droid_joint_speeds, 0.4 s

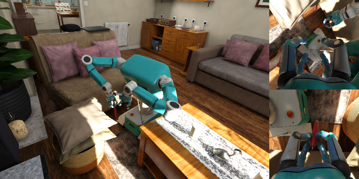R joints 123 56 -126 136 -110 34 -21, 336 -153 384, -17 26 -95, 58 -75 -31, 15, tips 0 -14 121, 14 0 122, 0 14 122, -14 0 122. L joints 100 66 -53 126 -71 72 0, 420 77 606, -15 -47 -87, 16 -88 45, 55, tips 0 34 124, 34 0 123, 0 -34 124, -34 0 123. Torso joints 8. Base. Camera 1027 737 1271, -63 -58 -52, -70 71 6

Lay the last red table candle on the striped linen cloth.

[0.24, 0.41, 0.26, -0.02, 1.39, -0.21, -1.54, 1.00, 0.000, 0.000, 0.000, 0.000, 0.000, 0.000, 0.000, 0.000, 0.000, 0.000, 0.000, 0.000, -0.03, -0.01, -0.06, 0.19, -0.27, -0.32, 0.86, 0.56, 0.000, 0.000, 0.000, 0.000, 0.000, 0.000, 0.000, 0.000, 0.000, 0.000, 0.000, 0.000, -0.001, 0.000, 0.000, 0.000]
